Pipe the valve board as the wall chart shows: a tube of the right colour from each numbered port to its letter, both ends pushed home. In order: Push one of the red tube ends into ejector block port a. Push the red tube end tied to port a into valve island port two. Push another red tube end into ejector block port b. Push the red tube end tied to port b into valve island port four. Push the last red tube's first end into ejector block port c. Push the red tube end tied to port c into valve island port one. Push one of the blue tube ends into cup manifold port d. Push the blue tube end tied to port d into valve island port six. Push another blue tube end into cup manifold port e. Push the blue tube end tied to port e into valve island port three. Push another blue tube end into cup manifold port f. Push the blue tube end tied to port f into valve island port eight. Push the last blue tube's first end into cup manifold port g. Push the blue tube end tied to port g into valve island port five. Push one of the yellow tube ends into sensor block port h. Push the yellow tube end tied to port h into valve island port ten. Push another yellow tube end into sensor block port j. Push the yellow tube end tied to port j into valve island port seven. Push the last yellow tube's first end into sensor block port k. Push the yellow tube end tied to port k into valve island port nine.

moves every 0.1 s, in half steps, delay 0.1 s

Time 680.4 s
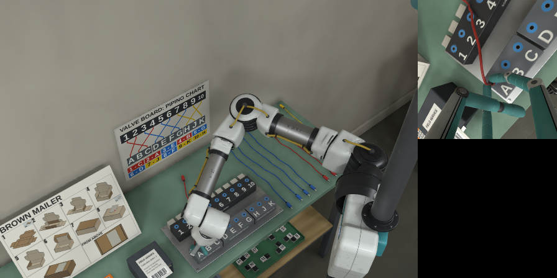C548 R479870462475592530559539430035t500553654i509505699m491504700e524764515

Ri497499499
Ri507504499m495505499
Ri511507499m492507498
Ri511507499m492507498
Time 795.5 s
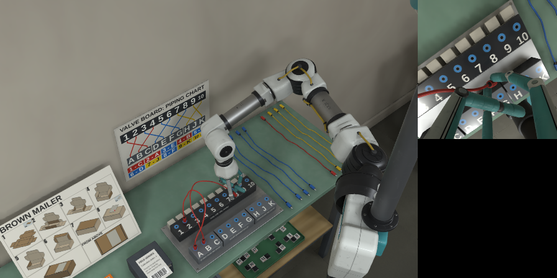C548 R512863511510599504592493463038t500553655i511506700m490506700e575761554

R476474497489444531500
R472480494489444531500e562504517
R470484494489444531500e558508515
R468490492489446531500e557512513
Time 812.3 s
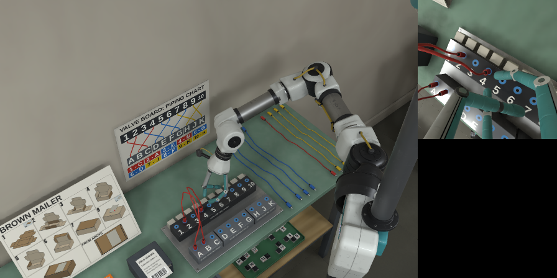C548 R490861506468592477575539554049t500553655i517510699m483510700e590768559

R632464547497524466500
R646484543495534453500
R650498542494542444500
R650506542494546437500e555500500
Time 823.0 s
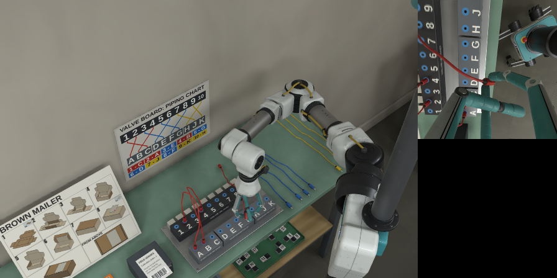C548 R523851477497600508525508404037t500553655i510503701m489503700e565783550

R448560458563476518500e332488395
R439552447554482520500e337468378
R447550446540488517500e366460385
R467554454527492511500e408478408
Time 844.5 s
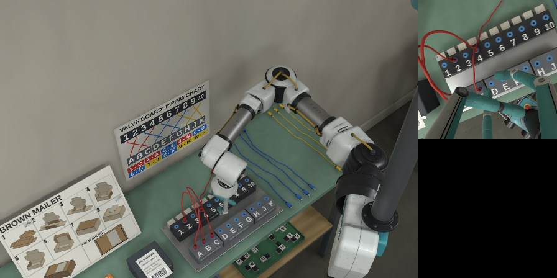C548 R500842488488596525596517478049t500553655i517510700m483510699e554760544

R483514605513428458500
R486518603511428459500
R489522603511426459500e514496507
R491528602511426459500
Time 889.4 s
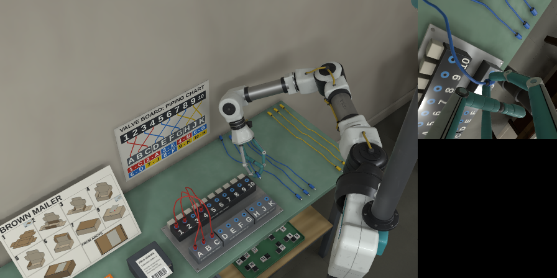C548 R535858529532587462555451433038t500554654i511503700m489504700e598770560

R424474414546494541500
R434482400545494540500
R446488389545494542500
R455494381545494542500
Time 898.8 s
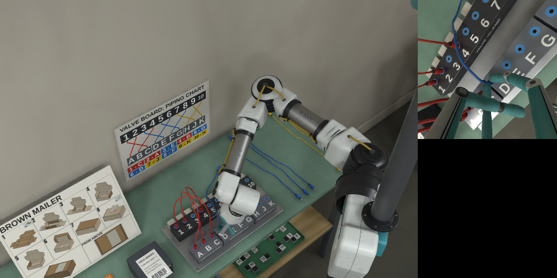C548 R502868479473592528564539434035t500554654i508504700m491504700e543764536

hold
hold
hold
R501500497
R501504497501500502500
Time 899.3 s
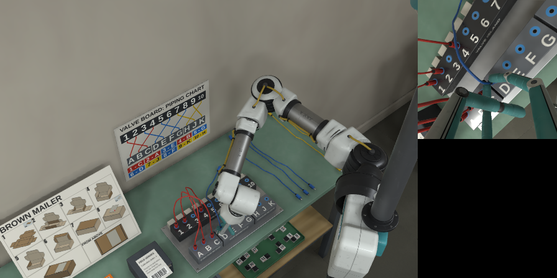C548 R502869479473592528564539434036t500554654i508504699m491504699e543764536

R501506497
R501508497
R501508497
R502508496
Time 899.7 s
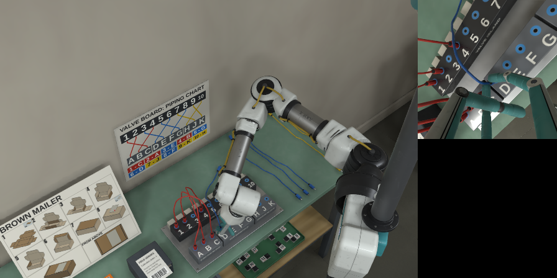C548 R501869479473592528564539434035t500554654i508503699m491503699e542765536

R503508498i499504502m503503502
R503508498i498506503m505506502
R503510498i497509504m506509503
R503512498i497512504m507511502
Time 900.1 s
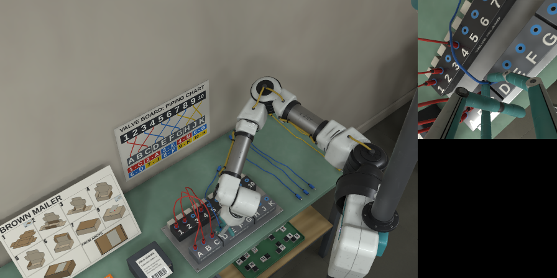C548 R501870479472592528564540434034t500554654i509502700m492502700e542765536

R503514498i495514502m507513501
R503514498i493511499m507510498e501504502
Re501504502
hold
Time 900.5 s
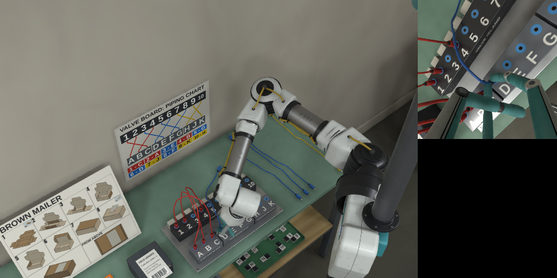C548 R501870479472592529564540434036t500554654i509505701m492506701e542765536

hold
hold
R503504498
R503498498
hold
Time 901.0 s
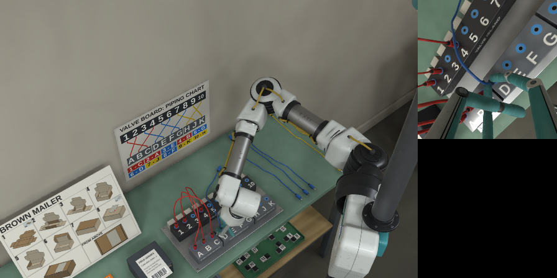C548 R501870479472592529564540434036t500554654i509505701m492506700e542765535

hold
hold
Ri507504500m493504500
Ri512507500m488507500
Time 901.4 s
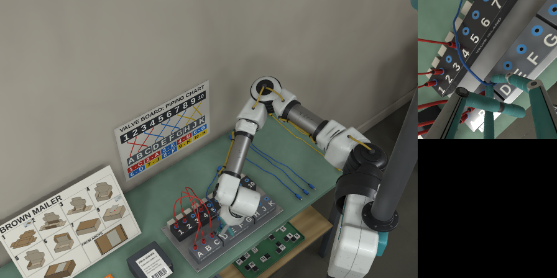C548 R501870480472592529564540434039t500554654i509508701m492509701e542765536

Ri513507500m487507500
Ri507503500m492503500
Ri499497499m500497499
Ri496496499m503495499
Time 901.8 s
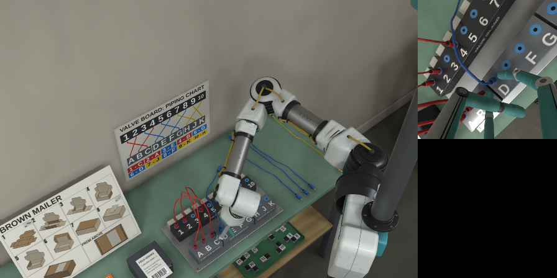C548 R502871479473592528564539434057t500554654i521515701m479516701e542765536

Ri496496498
Ri498498499m502497500
hold
Rm501499500
hold
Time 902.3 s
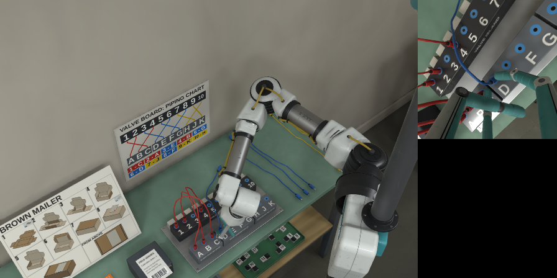C548 R502871479473592528564539434049t500554654i517510700m483510700e542765536

hold
R513480487
R524460475
R537428461500498500500
R542406462500494500500e506444498
R534384494499482491500e546424530
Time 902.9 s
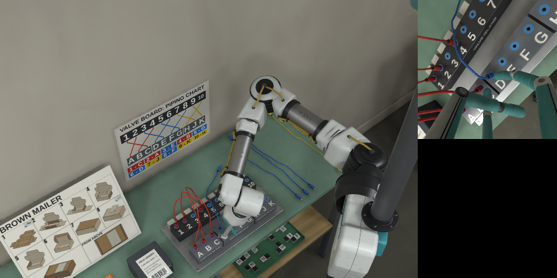C548 R505865476473592528564539434049t500554654i517510700m483510700e541763535

R520376537499466484500e601422565
R499396585492450481500e667448603
R486434617485438481500e704490612
R475468629481434474500e685520591
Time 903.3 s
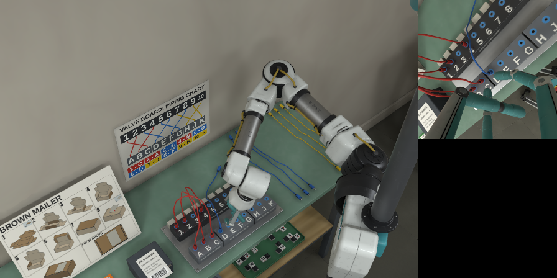C548 R508845482475595520580532449049t500554654i517510700m483510700e563750548

R471488627480432463500e625530554
R470502614485434452500e548524521
R469510602490436445500
R471518594495438441500
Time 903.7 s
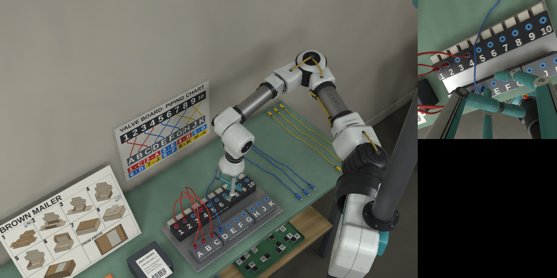C548 R505843500489599504596512476049t500554654i517510700m483510700e578754555

R476522590498438439500
R479526588505440439500
R481530587511440440500
R484536585518442440500
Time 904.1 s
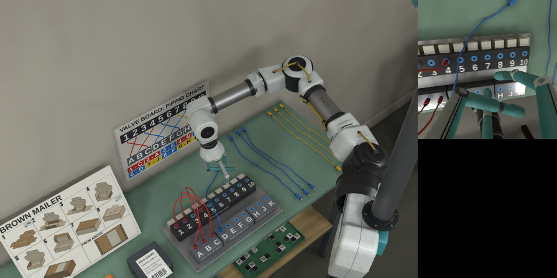C548 R503847516523597503597477512049t500554654i517510700m483510700e565756550

R484542585522440442500
R488552587527440443500
R491560588532440447500
R494574588536442452500
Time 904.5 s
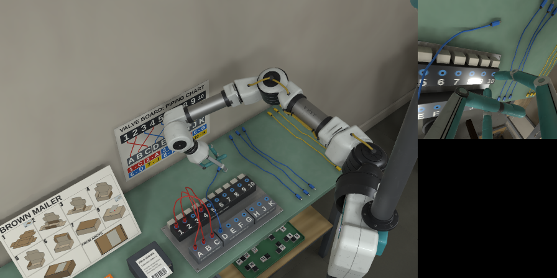C548 R502854535552580529570440539049t500554654i517510700m483510700e541762535

R494582585536444457500
R499590575533452466500
R500592562528462474500
R501588545522474483500
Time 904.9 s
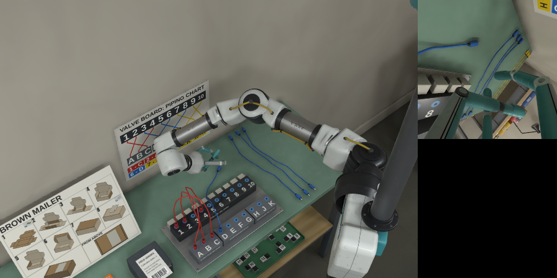C548 R501867551557558558540418542049t500554654i517510700m483510700e530774523

R501580531517482489500e481584460
R501566519511490495500e490572471
R502552511508492497500
R501530504
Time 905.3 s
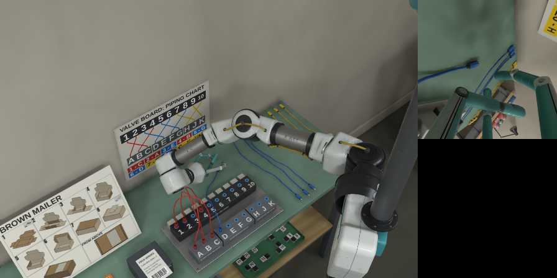C548 R501879557555548568530413538049t500554654i517510700m483510700e528784518

hold
R502502499
hold
hold
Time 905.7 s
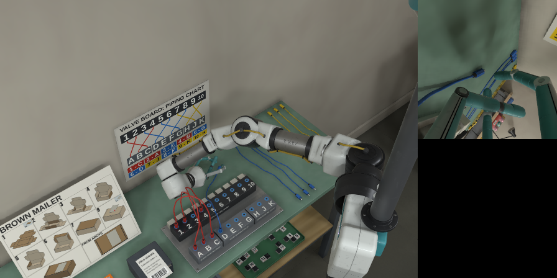C548 R501883558554547570529412537049t500554654i517510700m483510700e527788516

hold
R498502494
R496510491
R497520488
R498526489
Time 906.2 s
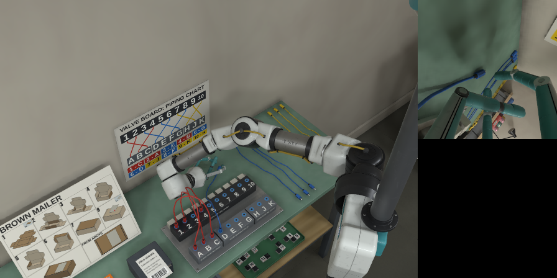C548 R501884558554547570529412537049t500554654i517510700m483510700e527789516

R502526496
R506522501
R505516504
R507512503
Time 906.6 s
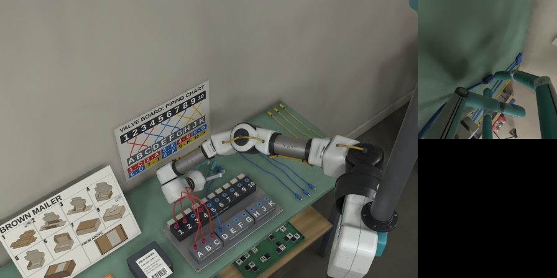C548 R501889557554547570529412537049t500554654i517510700m483510700e527793513

hold
hold
hold
R503500501t500499501
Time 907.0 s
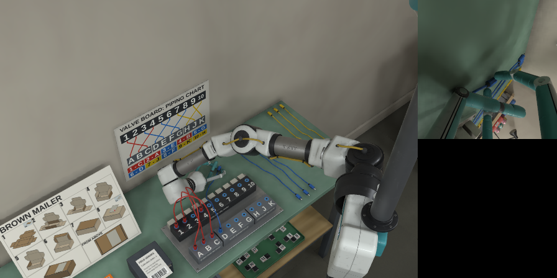C548 R501890558554547570529412537049t500554654i517510700m483510700e527794513

R504502502t500498501
Rt500497502
hold
Rt500497503
hold
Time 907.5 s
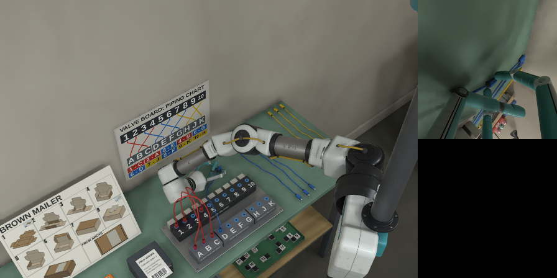C548 R501890558553548570530412538049t500553654i517510700m483510700e527794514

R504502499
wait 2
Rt500499501i496497501m505497501
hold
Rt500499500i495496500m506497500
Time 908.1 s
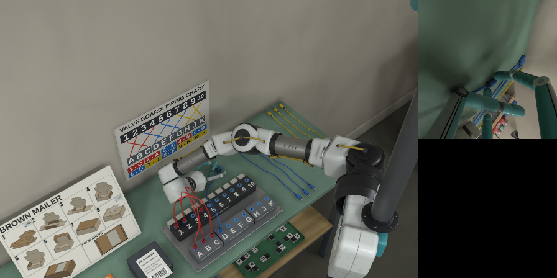C548 R501890558553548570530412538044t500553655i514508700m486508701e527793514

Rt500499500i493496499m506496499
Rm508495498
Rt500499500i493496498m508494497
Rt500499501i492496498m509494497
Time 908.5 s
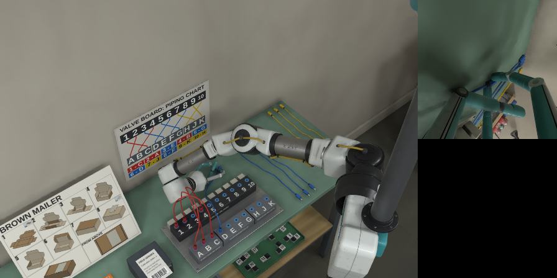C548 R501890558553548570530412538040t500553654i512507701m489507701e527794514

Ri491495497m509493496
Rt500499503i490495497
Ri489496496m509494496
hold
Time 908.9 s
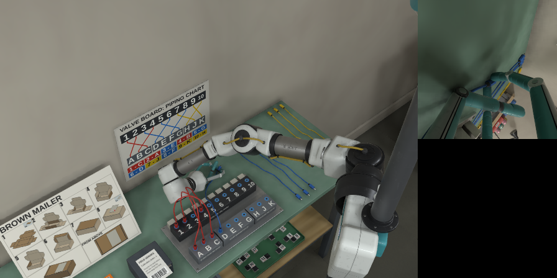C548 R501890558553547570529412537039t500553656i511506701m489506700e527794513

hold
R501484502497500502500t500501497i496498499m507496497
R499464503492502506500t500501496e514468536
R497434507485504510500
